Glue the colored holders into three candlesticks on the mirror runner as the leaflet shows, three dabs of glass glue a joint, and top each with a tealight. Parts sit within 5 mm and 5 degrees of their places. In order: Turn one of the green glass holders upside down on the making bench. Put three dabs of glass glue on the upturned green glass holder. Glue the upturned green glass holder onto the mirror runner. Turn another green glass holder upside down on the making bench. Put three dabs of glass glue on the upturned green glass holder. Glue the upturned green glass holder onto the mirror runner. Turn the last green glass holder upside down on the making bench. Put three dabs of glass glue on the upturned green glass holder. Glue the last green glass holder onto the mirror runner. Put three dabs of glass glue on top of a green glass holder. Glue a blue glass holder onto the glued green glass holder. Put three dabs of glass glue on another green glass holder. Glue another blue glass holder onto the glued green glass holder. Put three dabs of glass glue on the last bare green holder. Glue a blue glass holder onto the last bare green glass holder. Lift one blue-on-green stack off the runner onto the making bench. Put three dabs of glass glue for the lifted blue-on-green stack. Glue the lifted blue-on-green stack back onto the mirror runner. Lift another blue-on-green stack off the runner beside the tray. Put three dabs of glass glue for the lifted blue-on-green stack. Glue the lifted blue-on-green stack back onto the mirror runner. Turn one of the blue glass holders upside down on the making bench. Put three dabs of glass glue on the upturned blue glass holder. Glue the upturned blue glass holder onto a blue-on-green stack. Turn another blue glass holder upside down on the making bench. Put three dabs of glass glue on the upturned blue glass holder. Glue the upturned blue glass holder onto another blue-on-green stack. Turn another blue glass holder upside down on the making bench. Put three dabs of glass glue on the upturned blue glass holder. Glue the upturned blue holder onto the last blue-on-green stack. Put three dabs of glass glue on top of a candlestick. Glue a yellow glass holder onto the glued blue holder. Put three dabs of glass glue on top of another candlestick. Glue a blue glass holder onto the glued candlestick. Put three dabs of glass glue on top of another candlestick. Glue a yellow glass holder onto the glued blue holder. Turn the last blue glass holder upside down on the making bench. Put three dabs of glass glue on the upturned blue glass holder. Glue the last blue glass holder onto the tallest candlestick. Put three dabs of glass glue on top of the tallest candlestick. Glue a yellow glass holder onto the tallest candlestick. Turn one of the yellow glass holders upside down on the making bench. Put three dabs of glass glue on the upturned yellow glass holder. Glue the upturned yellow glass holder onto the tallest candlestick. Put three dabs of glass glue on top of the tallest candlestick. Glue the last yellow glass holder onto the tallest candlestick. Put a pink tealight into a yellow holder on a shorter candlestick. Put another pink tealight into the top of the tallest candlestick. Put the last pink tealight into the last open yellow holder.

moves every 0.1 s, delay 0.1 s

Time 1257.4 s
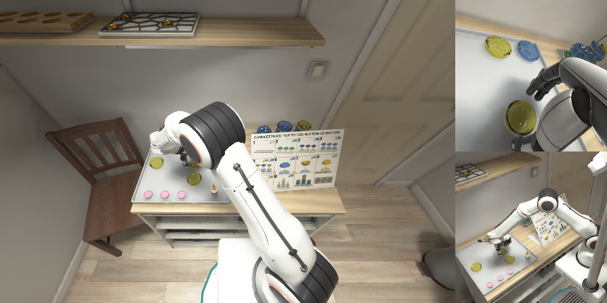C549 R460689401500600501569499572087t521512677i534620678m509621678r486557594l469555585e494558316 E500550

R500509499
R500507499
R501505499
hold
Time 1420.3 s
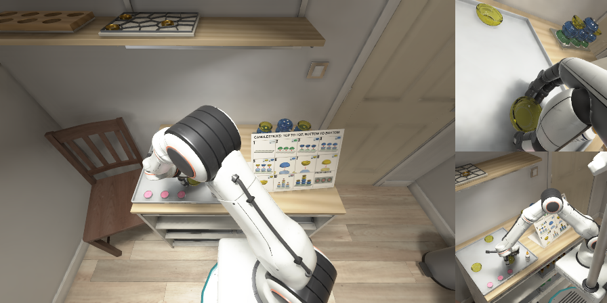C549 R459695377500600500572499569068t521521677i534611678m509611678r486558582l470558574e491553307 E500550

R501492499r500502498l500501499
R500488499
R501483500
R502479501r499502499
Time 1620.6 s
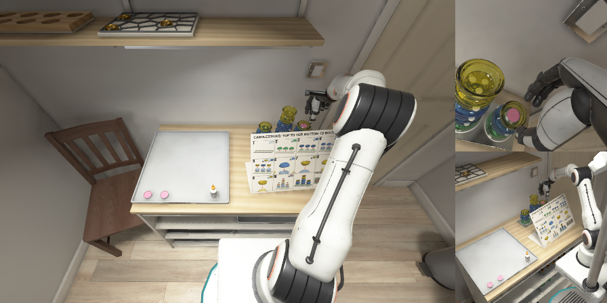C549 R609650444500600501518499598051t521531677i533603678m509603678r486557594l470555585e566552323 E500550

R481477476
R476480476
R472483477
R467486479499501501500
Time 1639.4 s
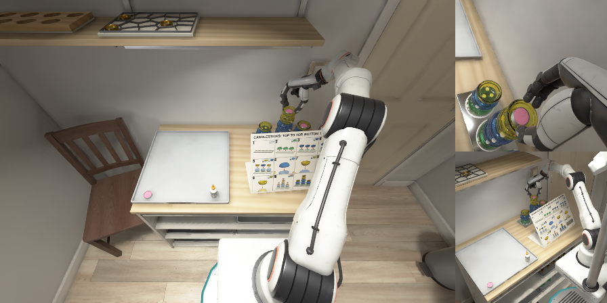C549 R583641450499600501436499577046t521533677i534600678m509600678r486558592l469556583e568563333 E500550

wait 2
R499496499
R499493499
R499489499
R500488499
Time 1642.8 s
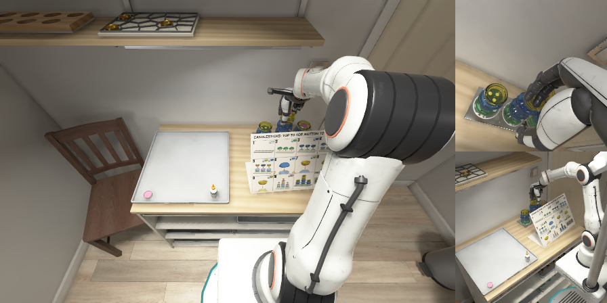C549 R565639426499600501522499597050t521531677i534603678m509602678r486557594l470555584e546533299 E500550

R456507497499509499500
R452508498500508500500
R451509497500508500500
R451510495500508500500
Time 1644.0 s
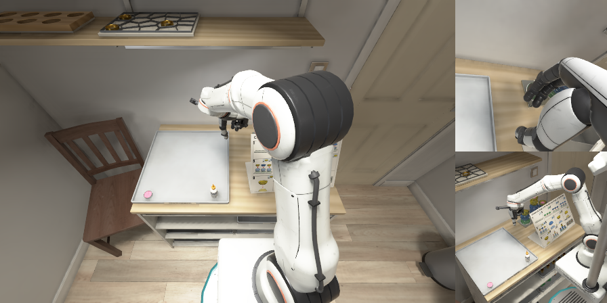C549 R502653416501600501560498580050t521531677i534603678m509602678r486557594l470555584e524537304 E500550

R452511480499508501500
R453510477499507501500
R455509475500507501500
R456508474500506501500
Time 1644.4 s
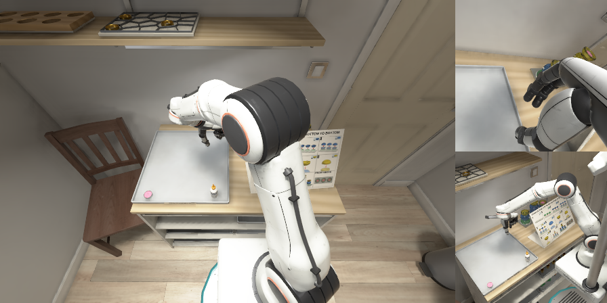C549 R481658407501600501570499572050t521531677i534603678m509602678r486557594l470555584e514541306 E500550

R456509473499506501500
R457509474498506501500
R456510474498506501500
R456510474499506501500
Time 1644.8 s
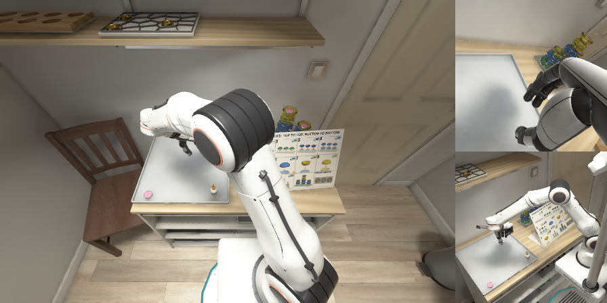C549 R462662396501600501577499564050t521531677i534603678m509602678r486557594l470555584e503545306 E500550

R454511473499506500500
R456510474499506500500
R455510473499506501500
R456510473499506502500
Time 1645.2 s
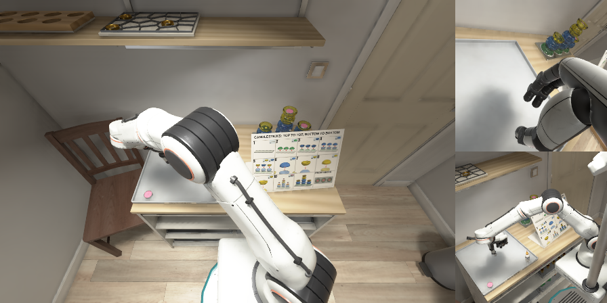C549 R442666384502600501583498556050t521531677i534603678m509602678r486557594l470555584e491553306 E500550

R457510471499505501500
R461510471500504501500
R464510471500503501500
R467510471499503501500
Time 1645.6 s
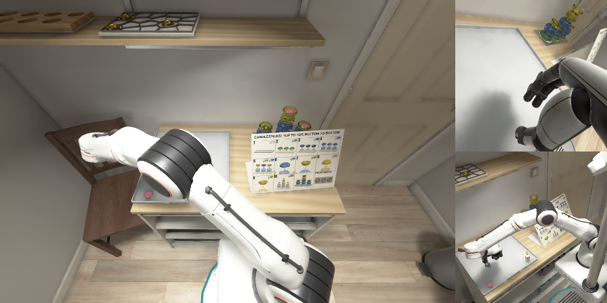C549 R423671372502600501587498549050t521531677i534603678m509602678r486557594l470555584e479563304 E500550

R470509471499503501500
R471510471499502501500
R477512476499502501500
R482515481
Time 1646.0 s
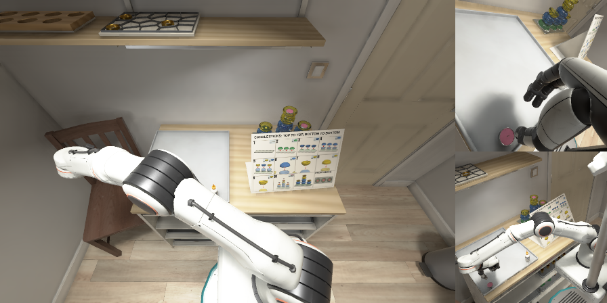C549 R410676360502600501589498546050t521531677i534603678m509602678r486557594l470555584e470573300 E500550

R489518490
R496519495500500502500
R500519499
R501515500
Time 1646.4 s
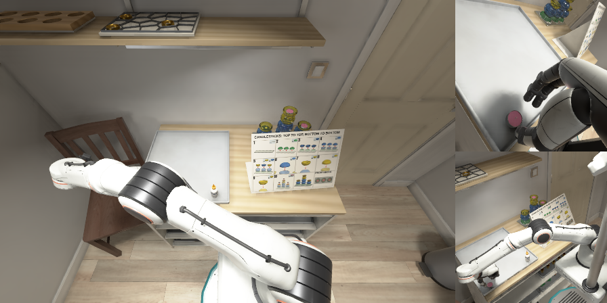C549 R405684355501600501590499544050t521531677i534603678m509602678r486557594l470555584e465580299 E500550

R502511500
R501506500
hold
hold
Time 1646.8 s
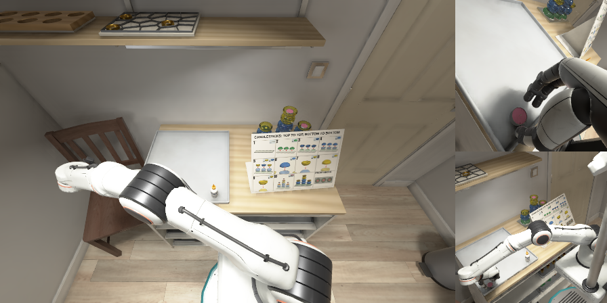C549 R405689355500600500590499545050t521531677i534603678m509602678r486557594l470555584e465582299 E500550

hold
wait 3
R503499501
hold
hold
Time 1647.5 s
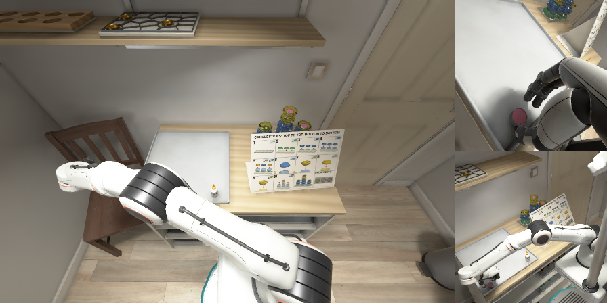C549 R406689356500600500590499545050t521531677i534603678m509602678r486557594l470555584e465582300 E500550

hold
R501501500
R502504500500501500500
R503508500
R503510500
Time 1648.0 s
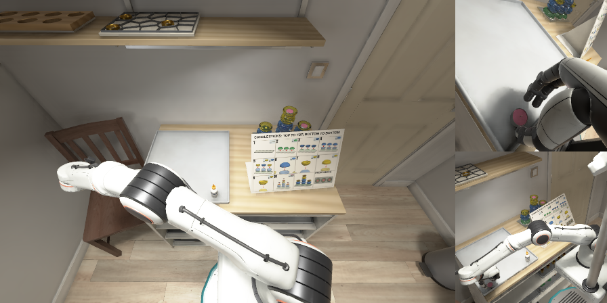C549 R406690356500600500590500544050t521531677i534603678m509602678r486557594l470555584e465583300 E500550

R503511500
R502510499
R501507499
R501505499500500500500
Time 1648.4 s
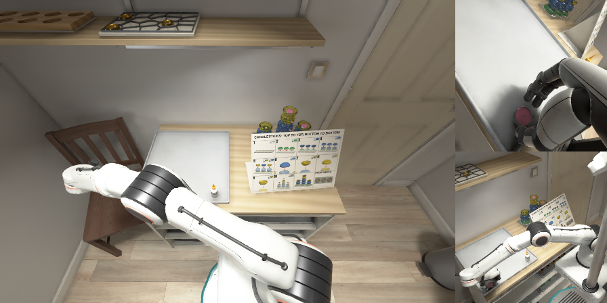C549 R406695356501600500590499544050t521531677i534603678m509602678r486557594l470555584e464585300 E500550

R501503499
R501502499
hold
hold
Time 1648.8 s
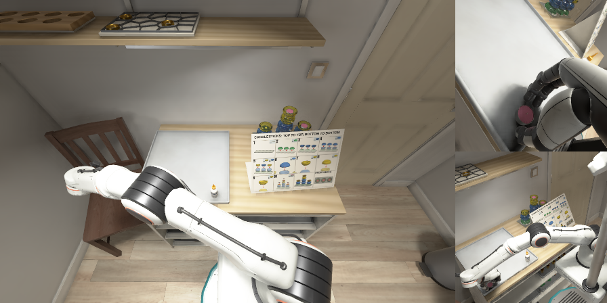C549 R406696356501600500590499544050t521531677i534603678m509602678r486557594l470555584e463586301 E500550

hold
Rt500506500i500495500m500494500
hold
Rt500506500i500495500m500494500
Rt500505500i500495500m500494500
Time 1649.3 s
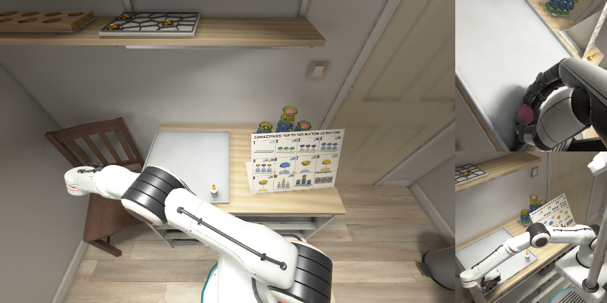C549 R406697356501600500590499544040t521536677i534598678m509597678r486557594l470555584e463586301 E500550

Rt500505500i500495500m500494500
Rt500505500i500495500m500494500
Rt500500499i500499500m500494500
Rt500503499i499499500m500498499
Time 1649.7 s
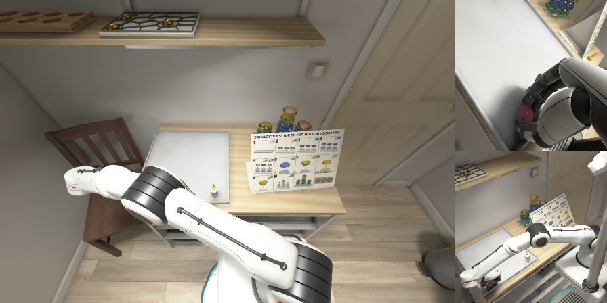C549 R406697356501600500590499544031t521540677i534594678m509591679r486557594l470555584e463586301 E500550

Rt500507498i499497499m499498498r500500497l500500497
Rt500506499i499498500m500500499r500500496l501500496
Ri500498499m500498499r500500496
Rr500500496l500501497
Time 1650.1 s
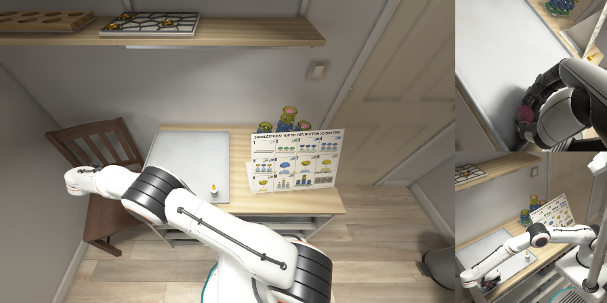C549 R406697356501600500590499544030t521540676i534594678m509590678r486557590l470556581e463586301 E500550

Rr500501496
hold
Rr500501498l500501498
hold
Rt501505499r500501499
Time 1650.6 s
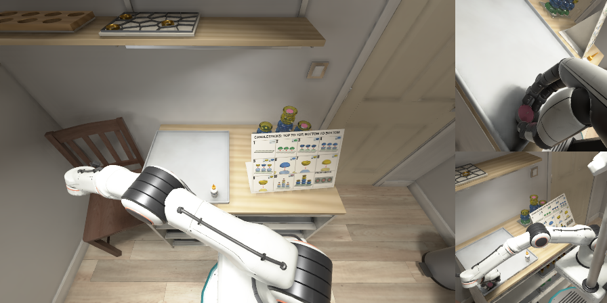C549 R406697356501600500590499544030t521540677i534593678m509590678r486558586l470557578e463586301 E500550

Ri499497500r499501499
R501498500
R501495500r500500499l501500499
R501491500t500506499i500497499r500500499
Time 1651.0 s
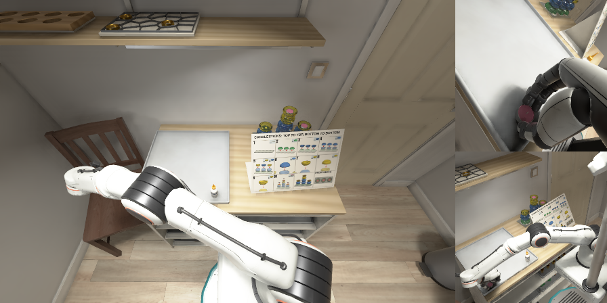C549 R406696356501600500590499544030t522540677i533593678m509590678r485559585l469557577e463586301 E500550

R502487500
R502484500
R502482501r500501499l500500499
R504481502
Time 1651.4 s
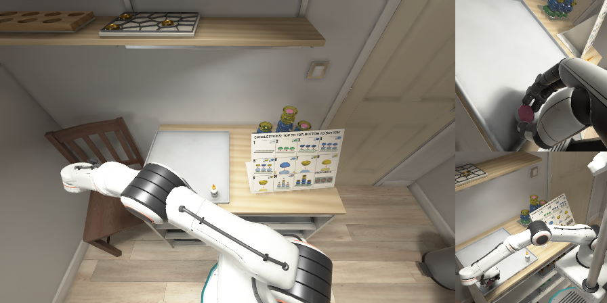C549 R406691356500600500590500544030t521540677i534593678m509590678r486559584l470557576e465583300 E500550

R511481509500501499500m500497499r500501499
R519481518500502499500l500501499
R526483526500503500500
R532482533500503500500
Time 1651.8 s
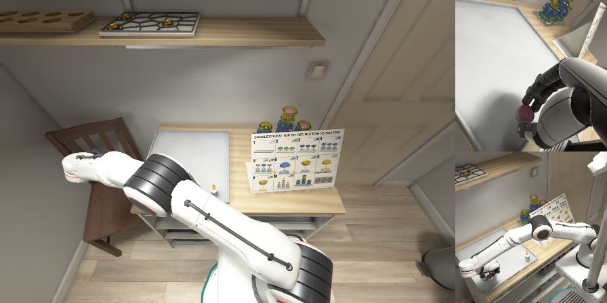C549 R412683362501600500591499542030t521540677i534593678m509590678r486560583l469558575e468577302 E500550

R535481536500503500500
R536482536500503500500
R537483537500503499500
R536483537500503499500
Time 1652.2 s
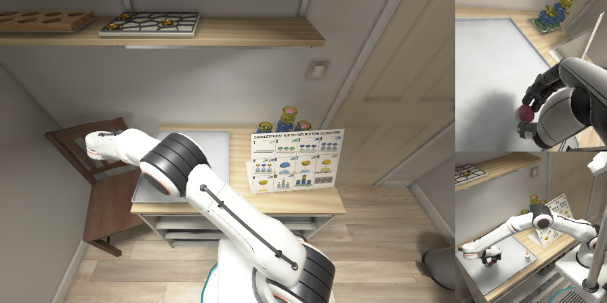C549 R427675378500600500593500538030t521540677i534593678m509590678r486560583l469558575e476570308 E500550

R535484536501504499500
R538487534501504499500
R542489533501504500500
R545490532501505500500
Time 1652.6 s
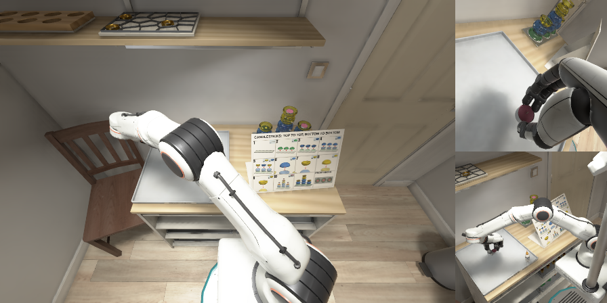C549 R443670394501600500594500533030t521540677i534593678m509590678r486560583l469558575e484566315 E500550

R547491531501506499500
R546492530500505499500
R545493530500505499500
R545493531501505499500
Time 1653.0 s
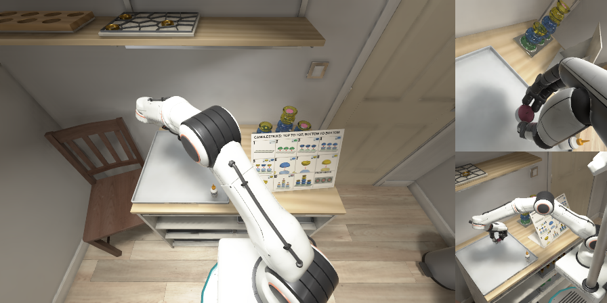C549 R463666408501600499597500525030t521540677i534593678m509590678r486560583l469558575e493563321 E500550

R544492530501505500500
R546491531501506500500
R546492530501506499500
R547493530501505499500
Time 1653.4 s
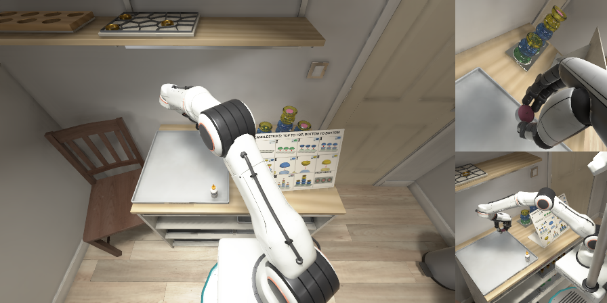C549 R482663422500600499599500517030t521540677i534593678m509590678r486560583l469558575e501564328 E500550

R546494528501505500500
R545495525501504500500
R544497522501504499500
R544497519501504499500
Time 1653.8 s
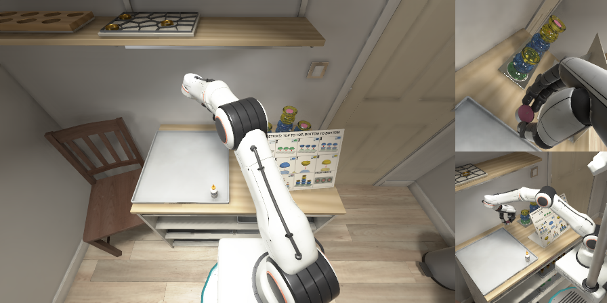C549 R502661434500600499599500510030t521540677i534593678m509590678r486560583l469558575e509567334 E500550

R542498516500503500500
R543498514501503500500
R543499512501503499500
R544498512501503499500
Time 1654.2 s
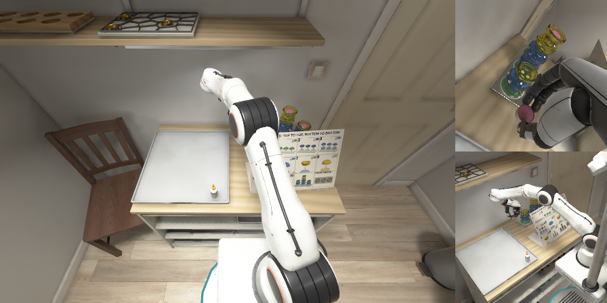C549 R520661441500600499600500505030t521540677i534593678m509590678r486560583l469558575e516569339 E500550

R542500511
R541501510501502500500
R535501508501502500500
R530501505500502499500
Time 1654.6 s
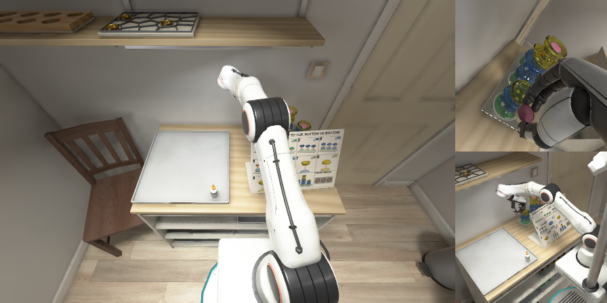C549 R538661446500600500600500502030t521540677i534593678m509590678r486560583l469558575e524571342 E500550

R526501502
R523501501501501500500
R521502500501501500500
R518503500
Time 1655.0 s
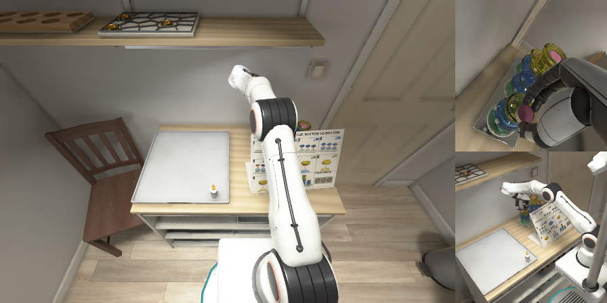C549 R549662448500600500600500500030t521540677i534593678m509590678r486560583l469558575e529572344 E500550

R514504500
R510504499
R507504498
R505502499
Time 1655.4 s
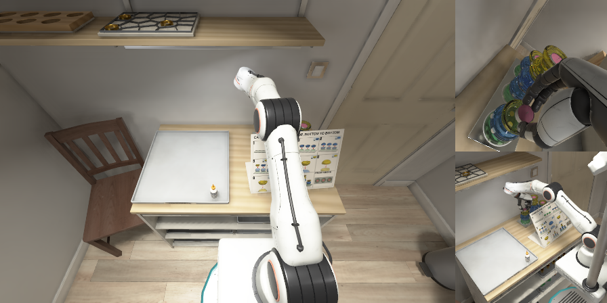C549 R554665448501600499600499500030t521540677i534593678m509590678r486560583l469558575e531572344 E500550

R503500499
hold
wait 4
R500499498
hold
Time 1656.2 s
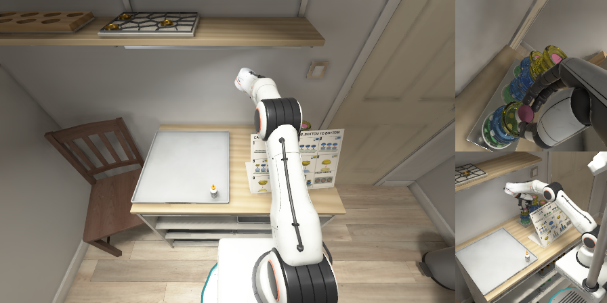C549 R555665448501600500600499500030t521540677i534593678m509590678r486560583l469558575e532572344 E500550

hold
hold
R500500499
R499501500
R498502501
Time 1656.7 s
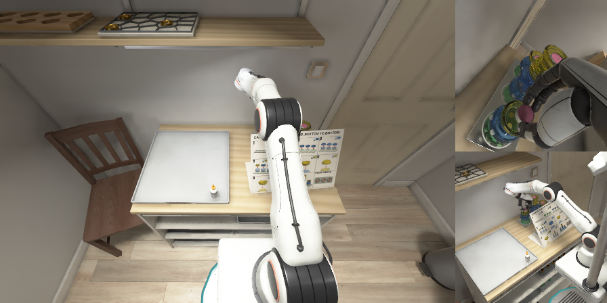C549 R555665448501600500600499500030t521540677i534593678m509590678r486560583l469558575e532572344 E500550

R498503501
R498504501
R500503500
R501502499
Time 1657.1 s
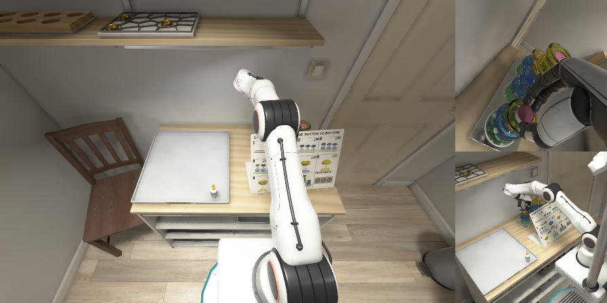C549 R554667448501600500600499500030t521540677i534593678m509590678r486560583l469558575e531574345 E500550

R501501499
hold
R500500499
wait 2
R501499499
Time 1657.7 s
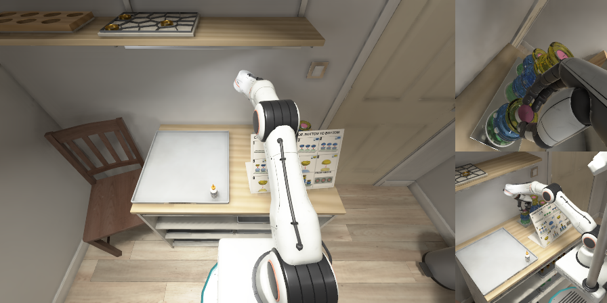C549 R554668449501600500600499500030t521541677i534593678m509590678r486560583l469558575e531574345 E500550

Rt502506499i499496499m500498499r500500499
hold
hold
hold
hold
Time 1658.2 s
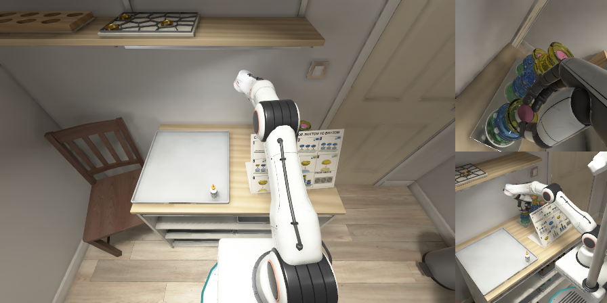C549 R554668449501600500600499500030t522540677i534593678m509590678r486560582l469558575e531574345 E500550

Rt500503500i500498500m500499500
Rt499500500i500499500m500500501
Rt500499500i500501500m500501500
Rt500498500i500502500m500502500
Rt500498500i500503500m500503500
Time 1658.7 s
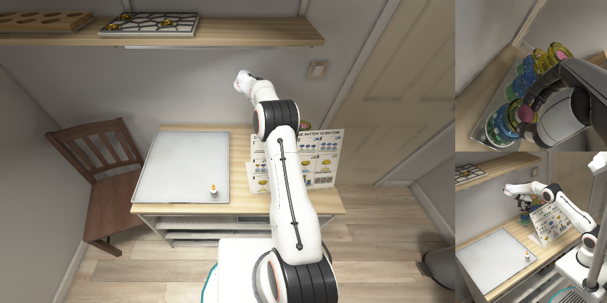C549 R554668449501600500600499500032t522539677i534594678m509591678r486560582l469558575e531574345 E500550

Rt500497500i500503500m500503500
Rt500493500i500505500m500508500r500499503l501498503
Ri500503500r500500505l501498505
Rt500497500r500500505l500499505
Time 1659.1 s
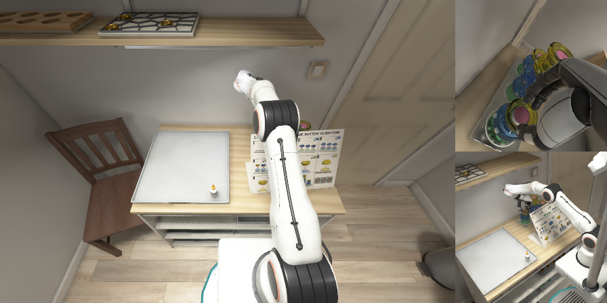C549 R554668449501600500600499500042t522534677i534599678m509596678r486559584l469557576e531574345 E500550

Rm500504500r500500505l500500504
hold
Rm500504500r500500503l500500502
Rr500499502l500500502
